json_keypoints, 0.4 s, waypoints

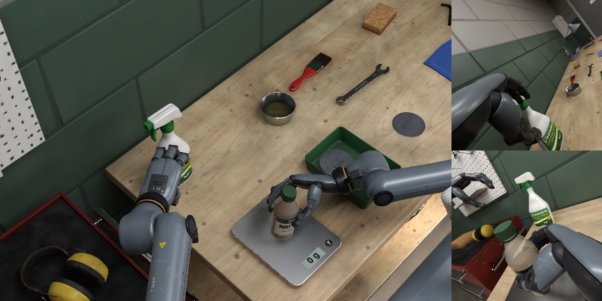R 479 -73 1000, -7 90 -43, 100 9 2, 48, tips 15 16 123, 26 79 125, 6 82 125, -16 82 121. L 635 99 1159, 34 -47 -82, -47 66 -58, 60, tips 17 -8 123, 27 -84 125, 6 -85 124, -16 -85 121. Camera -23 583 2279, 45 -43 -79, -71 -71 -2
{"right": {"points": [486.9, -181.1, 1051.7, 444.8, -76.3, 998.8, 512.6, -70.3, 1000.3], "thumb": [14.6, 15.9, 123.2], "index": [26.4, 78.6, 124.5], "middle": [5.6, 82.2, 124.6], "ring": [-15.7, 81.6, 121.2]}, "left": {"points": [594.6, 155.3, 1257.3, 616.2, 125.4, 1136.3, 654.2, 72.3, 1182.7], "thumb": [17.1, -8.2, 123.2], "index": [27.0, -84.5, 125.0], "middle": [5.6, -85.1, 124.2], "ring": [-16.0, -84.6, 121.4]}}

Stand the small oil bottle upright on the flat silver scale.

{"right": {"points": [486.7, -180.6, 1042.0, 451.6, -75.4, 989.1, 504.7, -70.6, 990.2], "thumb": [21.5, 55.8, 110.2], "index": [24.5, 56.2, 119.4], "middle": [5.6, 68.0, 121.2], "ring": [-16.7, 75.6, 120.2]}, "left": {"points": [595.0, 154.1, 1258.3, 615.3, 126.2, 1136.5, 654.1, 71.8, 1182.4], "thumb": [17.0, -8.4, 123.2], "index": [27.1, -85.1, 124.6], "middle": [5.6, -85.2, 124.3], "ring": [-16.1, -85.2, 121.4]}}
